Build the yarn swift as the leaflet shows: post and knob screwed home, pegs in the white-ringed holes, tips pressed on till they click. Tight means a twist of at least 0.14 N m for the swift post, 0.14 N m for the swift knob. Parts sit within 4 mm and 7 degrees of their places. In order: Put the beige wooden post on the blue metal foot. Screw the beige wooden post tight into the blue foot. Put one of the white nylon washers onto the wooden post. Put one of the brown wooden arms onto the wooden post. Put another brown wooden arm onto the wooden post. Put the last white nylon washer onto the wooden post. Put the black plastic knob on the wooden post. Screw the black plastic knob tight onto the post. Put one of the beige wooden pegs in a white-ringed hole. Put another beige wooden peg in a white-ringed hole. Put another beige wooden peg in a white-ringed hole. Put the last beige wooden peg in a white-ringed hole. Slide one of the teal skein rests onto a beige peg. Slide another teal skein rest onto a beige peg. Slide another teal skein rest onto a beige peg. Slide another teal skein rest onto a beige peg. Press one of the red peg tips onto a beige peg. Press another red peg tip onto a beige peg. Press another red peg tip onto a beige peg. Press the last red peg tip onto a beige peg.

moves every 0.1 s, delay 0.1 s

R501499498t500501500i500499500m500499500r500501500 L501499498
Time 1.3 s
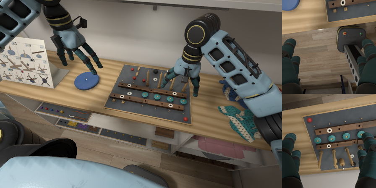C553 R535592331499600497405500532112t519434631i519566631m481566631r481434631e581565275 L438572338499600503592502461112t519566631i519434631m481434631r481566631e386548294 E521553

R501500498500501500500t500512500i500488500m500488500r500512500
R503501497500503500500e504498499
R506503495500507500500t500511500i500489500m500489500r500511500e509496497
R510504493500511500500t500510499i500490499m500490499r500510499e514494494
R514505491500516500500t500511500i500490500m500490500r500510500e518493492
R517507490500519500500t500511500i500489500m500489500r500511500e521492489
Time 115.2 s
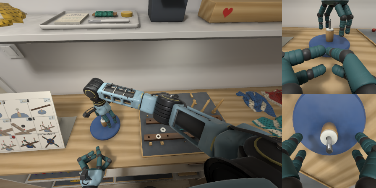C546 R455642339498600498423500564092t519446631i519554631m481554632r481446632e526586311 L450640296490502600599503509000t501500632i519487606m481487605r481513605e463609168 E476546

R515465502500508499500t500512500i500489500m500489500r500511500
R524478502500511499500t500512500i500488500m500488500r500512500
R534488502500514499500t500512500i500488500m500489500r500511500e531504509
R547496502500517500500t500506500i500488500m500489500r500511500
R557499502500518500500t500505500i500495500m500495500r500505500e556509509
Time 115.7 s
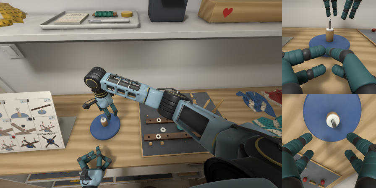C546 R460629340497600499429499571059t519463631i519539631m481539631r481461631e532585314 L450640296491502600600503509000t501500632i519487606m481487605r481513605e463609168 E476546

R567501501499518500500t500504500i500495500m500495500r500505500e565506508
R573501501499518499500t500503499i500497499m500497499r500503499e571499506
R576501501499518499500t500506499i500491498m500491498r500509498e574493503
R576501501499518499500t500502500i500497500m500497500r500503500
R573500501499518499500t500499500i500501500m500499500r500501500
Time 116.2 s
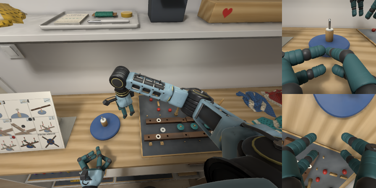C546 R483628341496600500448498585042t519471631i519530631m481531631r481469631e556587317 L450640296491502600600503509000t501500632i519487606m481487605r481513605e463609168 E476546

R569501501499517499500t500498501i500503501r500498501
R565504501499515499500
R562509501499513499500
R560514501499512499500
R559518501499511499500
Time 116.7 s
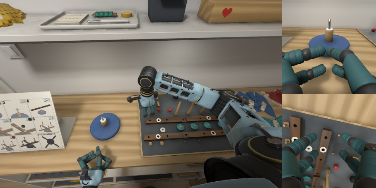C546 R512630341496600500469499595041t519471631i519529631m481528631r481471631e581584312 L450640296491502600600503509000t501500632i519487606m481487605r481513605e462609169 E476546

R558522501500511499500
R557525501500511499500
R553526500500511499500
R547525500500510500500
R536520500500507500500
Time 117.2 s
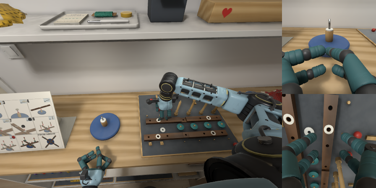C546 R533637342497600500482500598041t519471631i519529631m481528631r481471631e598578303 L450640296491502600600503509000t501500632i519487606m481487605r481513605e462609169 E476546

R526514501500505500500
hold
R507503500
hold
hold
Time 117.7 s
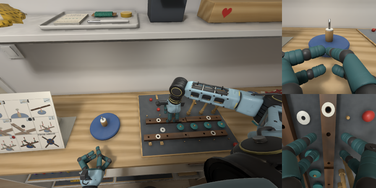C546 R545644342497600500491500600041t519471631i519529631m481528631r481471631e604574298 L450640296490502600599503509000t501500632i519487606m481487605r481513605e462609169 E476546

hold
hold
hold
hold
R498499498
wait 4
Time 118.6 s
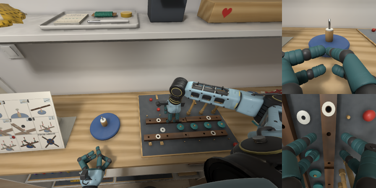C546 R545644342497600500491500600041t519471631i519529631m481528631r481471631e604574298 L450640296490502600599503509000t501500632i519487606m481487605r481513605e462609169 E476546

R499503499
R500507499
R500513499
R501516499
R501518499
R501518498
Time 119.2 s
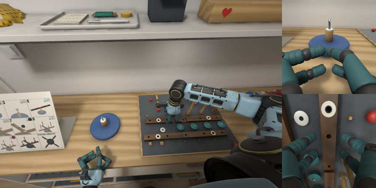C546 R545648342497600500491500600041t519471631i519529631m481528631r481471631e604575298 L450640296490502600599503509000t501500632i519487606m481487605r481513605e462609169 E476546

R501516498
R501512498
R501507499
hold
hold
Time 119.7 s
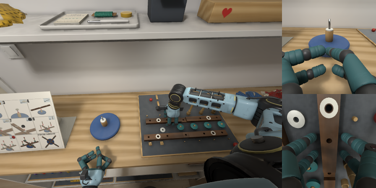C546 R546653342497600500491500600041t519471631i519529631m481528631r481471631e603577298 L450640296490502600599503509000t501500632i519487606m481487605r481513605e462609169 E476546

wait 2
Rt500506500i500495500m500495500r500505500
hold
Rt500506500i500495500r500506500
Rt500506500i500495500m500496500r500506500
Rt500506500i500495500m500496500r500506500
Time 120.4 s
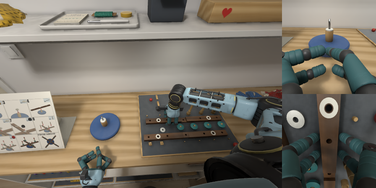C546 R546654342497600500491500600032t519477631i519525631m481524631r481475631e603577298 L450640296490502600599503509000t501500632i519487606m481487605r481513605e462609169 E476546

Rt500503500i500495500m500496500r500506500
Rt500502499i500498499m500499500r500502499
Rt500513495i500481493m500482494r500518493
Rt500524488i500465482m500466483r500534482
Rt500531483i500456471m500456472r500543471
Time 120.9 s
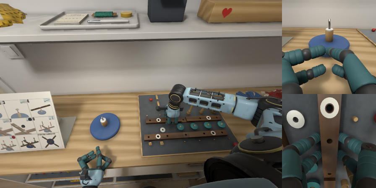C546 R546654342497600500491500600026t519480631i519522631m481522631r481480631e603577298 L450640296490502600599503509000t501500632i519487606m481487605r481513605e462609169 E476546

Ri500456472r500542473
R499499499t500529485r500541473
Rt500528485
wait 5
R499496499
R499493499
R499488498
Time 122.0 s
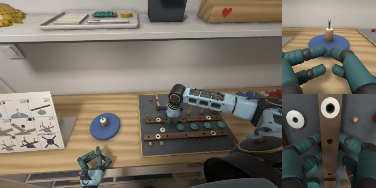C546 R546653342497600500491500600023t519482630i519521631m481521631r481482630e603578298 L450640296490502600599503509000t501500632i519487606m481487605r481513605e462609169 E476546

R498484498
R498481498
R497479498
R497484497
hold
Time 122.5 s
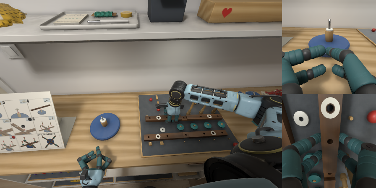C546 R545647341496600500491500600023t519482630i519521631m481521631r481482630e604576298 L450640296490502600599503509000t501500632i519487606m481487605r481513605e462609169 E476546

hold
hold
hold
R496496499
R491492498
R482486495501500499500
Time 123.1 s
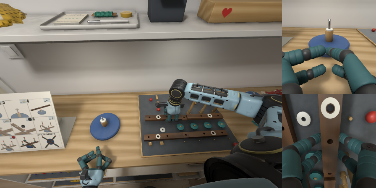C546 R544646341496600500491500600023t519482630i519521631m481521631r481482630e604575298 L450640296490502600599503509000t501500632i519487606m481487605r481513605e462609169 E476546

R474479493
R465473491
R459469490
R454469489
R452471489t500527486i500456470m500457471
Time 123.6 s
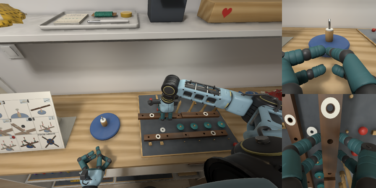C546 R533637339497600501491499600023t519482630i519521631m481521631r481482630e599579302 L450640296490502600599503510000t501500632i519487606m481487605r481513605e462609169 E476546

R451475489
R450478489
R448482488500499499500i500456471
R446485488500497499500e453506521
R445488487500496500500e452499521
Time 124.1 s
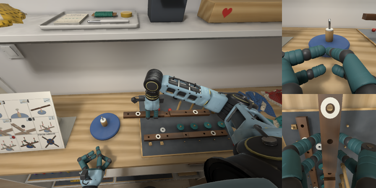C546 R514629335497600500491500600023t519482630i519521631m481521631r481482630e584585310 L450640296490502600599503510000t501500632i519487606m481487605r481513605e462609169 E476546

R443489487500495500500e452492522
R442490486501495500500e450490520
R441490486501495500500
R442491487501495500500e448487514
R443492487500495500500
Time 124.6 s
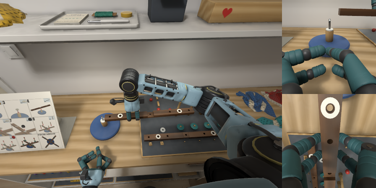C546 R492625330498600500484500599023t519482630i519521631m481521631r481482630e565584317 L450640296490502600599503510000t501500632i519487606m481487605r481513605e463609168 E476546

R446494488500496500500e450487506
R448495488500495500500
R453497488501493501500
R456498488501489501500
R459499489501486501500
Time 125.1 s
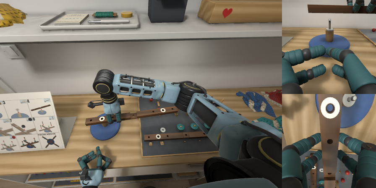C546 R471620329498600500478500598023t519482630i519521631m481521631r481482630e544577322 L449637299491502600600503509000t501500632i519487606m481487605r481513605e461606171 E476546

R461499489500484500500
R463500490500482500500
R464500491501482500500
R466501491501481500500
R468502491501481500500
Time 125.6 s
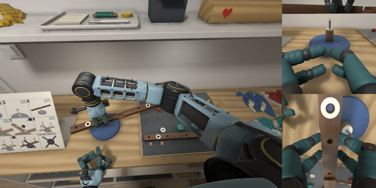C546 R457620327498600499460500592023t519482630i519521631m481521631r481482630e530574319 L449637299491502600600503509000t501500632i519487606m481487605r481513605e461606172 E476546

R469502491501481500500
R471502492501481500500
R473503492501482500500
R475503493501482500500t500527487r500540474
R478504493501483500500
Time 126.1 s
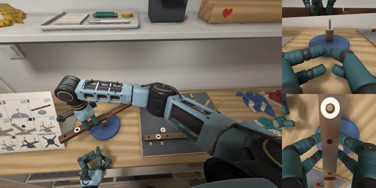C546 R444622324499600500436500577023t519482630i519521631m481521631r481482630e518572314 L449637299491502600600503509000t501500632i519487606m481487605r481513605e461606172 E476546

R481504494500485500500
R487503495500488500500
R492502497501491500500
R496501498
hold
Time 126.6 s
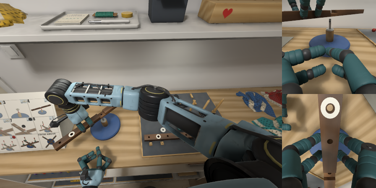C546 R437623323499600499424500565023t519482630i519521631m481521631r481482630e511570310 L449637299491502600600503509000t501500632i519487606m481487605r481513605e461606172 E476546

hold
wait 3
R502499500
R503499500
hold
hold
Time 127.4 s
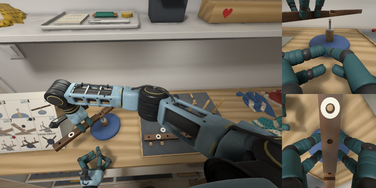C546 R436624323499600500423499564023t519482630i519521631m481521631r481482630e511570310 L449637299491502600600503509000t501500632i519487606m481487605r481513605e461606172 E476546

Rt500526488m500457470
hold
hold
R501500499
R501502499
R500505499
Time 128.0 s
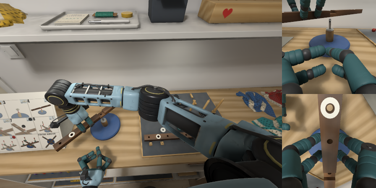C546 R437624323499600500423499564023t519482630i519521631m481521630r481482630e511570310 L449637299491502600600503509000t501500632i519487606m481487605r481513605e461606172 E476546

R500506499
R501507499
R501507499
R501507499
R501507499
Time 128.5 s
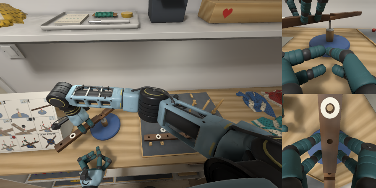C546 R437627323499600500423499564023t519482630i519521631m481521630r481482630e511571309 L449637299491502600600503509000t501500632i519487606m481487605r481513605e461606172 E476546

R501507499
R501507499
R501507500
R502507500
R502507499
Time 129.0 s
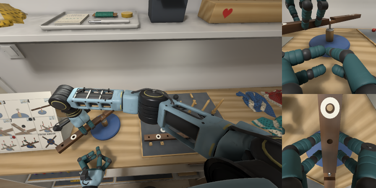C546 R436630323499600500423499564023t519482630i519521631m481521630r481482630e510572309 L449637299491502600600503509000t501500632i519487606m481487605r481513605e461606172 E476546

R502507499
R501507499
R501507500
R500506499
R500506499
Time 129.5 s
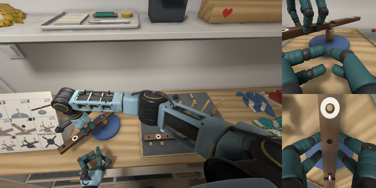C546 R437633323499600500423499564023t519482630i519521631m481521630r481482630e510574308 L449637299491502600600503509000t501500632i519487606m481487605r481513605e461606172 E476546

R501507499
R501507499
R501506499
R501504499
R501498500
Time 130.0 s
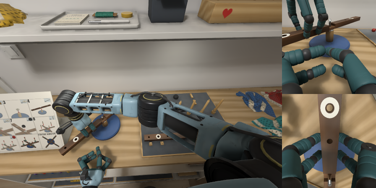C546 R436635323499600500423499564023t519482630i519521631m481520630r481482630e510575308 L449637299491502600600503509000t501500632i519487606m481487605r481513605e461606172 E476546

hold
hold
hold
R501499499
hold
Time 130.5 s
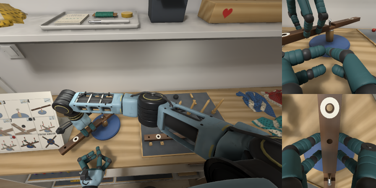C546 R436635323499600500423499564023t519482630i519521631m481520630r481482630e510574307 L449637299491502600600503509000t501500632i519487606m481487605r481513605e461606172 E476546

R501500499t500519492i500467482m500467482r500531484
Rt500506499i500489497m500489497r500510497
Rt500499500i500501500m500501500r500499500
Rt500497500i500503500m500503500r500497500
Rt500494500i500505500m500505500r500494500
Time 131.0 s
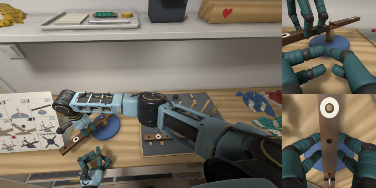C546 R436635323499600500423499564027t519480631i519523631m481522631r481479631e510575308 L449637299491502600600503509000t501500632i519487606m481487605r481513605e461606172 E476546

Rt500491500i500508500m500508500r500491500
Ri500506500
Rt500496500i500503500m500503500r500496500
hold
hold
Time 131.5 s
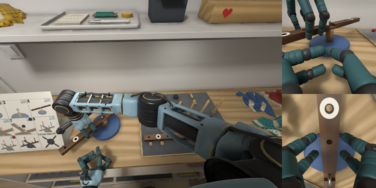C546 R436635323499600500423499564042t519471631i519529631m481529631r481471631e510575307 L449637299491502600600503509000t501500632i519487606m481487605r481513605e461606172 E476546

hold
hold
R501494499
R501487500
R501476500
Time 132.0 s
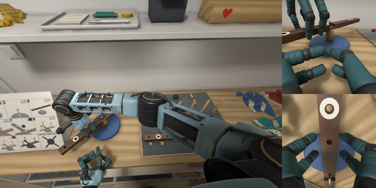C546 R436634323499600500423499564042t519471631i519529631m481529631r481471631e510575308 L449637299491502600600503509000t501500632i519487606m481487605r481513605e461606172 E476546

R504468500500501500500
R514465501499505501500
R528466501498510501500
R545472502498513502500
R558478502498515501500
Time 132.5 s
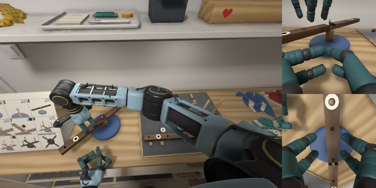C546 R443624324498600499426499567042t519471631i519529631m481529631r481471631e516574314 L451639301490502599599503510000t501500632i519487606m481487605r481513605e464607173 E476546

R564487501498516501500e560511524
R564493500498516500500
R563499498499516499500e560502517
R563502497499515499500
R563505496499515498500
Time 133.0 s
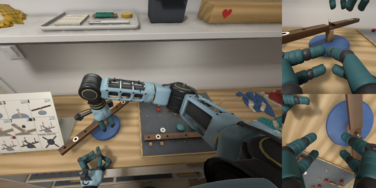C546 R464619323495600499442498582042t519471631i519529631m481529631r481471631e536576320 L449638299491502600600503509000t501500632i519487606m481487605r481513605e461606172 E476546

R563506496499515499500e560503504
R563507497499515499500
R563508497499515499500
R563509497499515499500
R562510497499515499500
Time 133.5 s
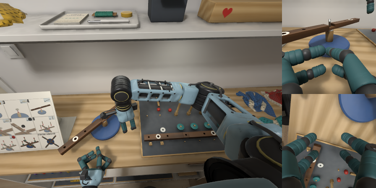C546 R489624319495600499458498591042t519471631i519529631m481529631r481471631e561580320 L450640296491502600600503509000t501500632i519487606m481487605r481513605e462609168 E476546

R562510497499515498500
R561511497499514499500
R560513497499512499500
R559516498500510499500
R557519498500508499500
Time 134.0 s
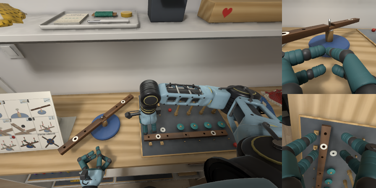C546 R513629318495600500476499597042t519471631i519529631m481529631r481471631e584578313 L450640296491502600600503509000t501500632i519487606m481487605r481513605e462609169 E476546

R556522499500507499500
R555525499500507499500
R553528498500507499500
R549528498500506499500
R544526499500505499500
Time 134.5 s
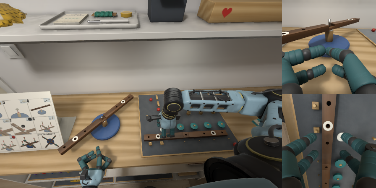C546 R534638318496600500486499599042t519471631i519529631m481529631r481471631e604570301 L450640296491502600600503509000t501500632i519487606m481487605r481513605e462609169 E476546

R534520499500504500500
R524514500
R514507500
hold
hold
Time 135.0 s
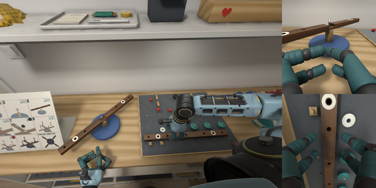C546 R542644318496600500491499600042t519471631i519529631m481529631r481471631e608562292 L447639298492502600600503508000t501500632i519487606m481487605r481513605e457608170 E476546

R500500499
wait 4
R498500499
R497500499
hold
hold
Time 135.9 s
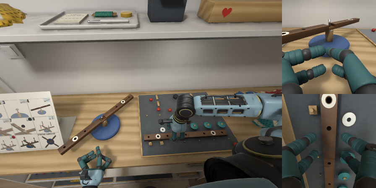C546 R543644318496600500491499600042t519471631i519529631m481529631r481471631e608562292 L447639298492502600600503508000t501500632i519487606m481487605r481513605e457608170 E476546

hold
hold
R500502499
R501506499
R502510499
R502514499
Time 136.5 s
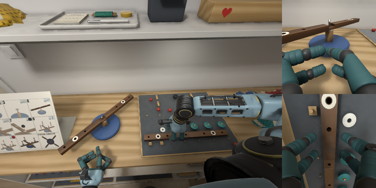C546 R543645318496600500491499600042t519471631i519529631m481529631r481471631e608562292 L447639298492502600600503508000t501500632i519487606m481487605r481513605e457608170 E476546

R502515499
R502516498
R502513499
R502510499
hold
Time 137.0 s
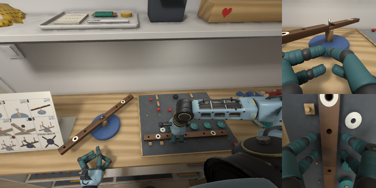C546 R544651318496600500491500600042t519471631i519529631m481529631r481471631e607564292 L447639298492502600600503508000t501500632i519487606m481487605r481513605e457608170 E476546

hold
hold
hold
Rt500505500i500495500m500496500r500505500
hold
Rt500505500i500495500r500505500
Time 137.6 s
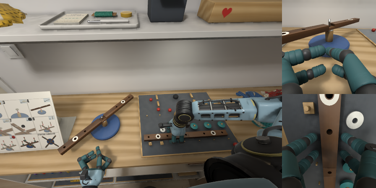C546 R544652317496600500491499600038t519473631i519527631m481528631r481473631e607564292 L447639298492502600600503508000t501500632i519487606m481487605r481513605e457608170 E476546

Rt500505500i500495500m500496500r500505500
Rt500505500i500495500m500496500r500505500
Rt500505500i500495500m500496500r500505500
Rt500502500i500501500m500496500r500505500
Ri500498499m500499500r500501499
Rt500512496i500480493m500482494r500518493
Rt500523489i500464481m500466483r500534482
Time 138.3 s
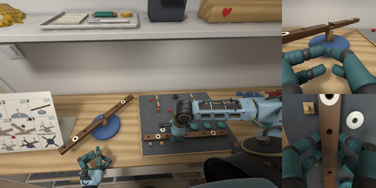C546 R544652317496600500491499600027t519479631i519523631m481523631r481479631e607564292 L447639298492502600600503508000t501500632i519487606m481487605r481513605e457608170 E476546

Rt500530484i500456472m500457473r500543472
hold
Rr500541473
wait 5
R499497499
R499493499
R499488499
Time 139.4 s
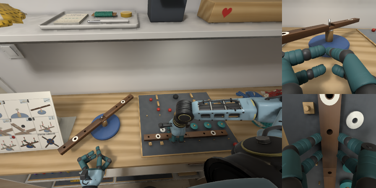C546 R547653318496600500490499599023t519482630i519521631m481521630r481482630e610566293 L450640296490502600599503509000t501500632i519487606m481487605r481513605e462609169 E476546

R498484499
R497481499
R496480499
R497484499
hold
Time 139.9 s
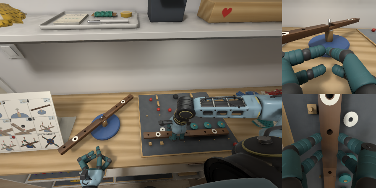C546 R546647317495600500490499599023t519482630i519521631m481521630r481482630e611563293 L450640296490502600599503509000t501500632i519487606m481487605r481513605e462609169 E476546

R499495499
hold
hold
R499499499500501499500
hold
hold
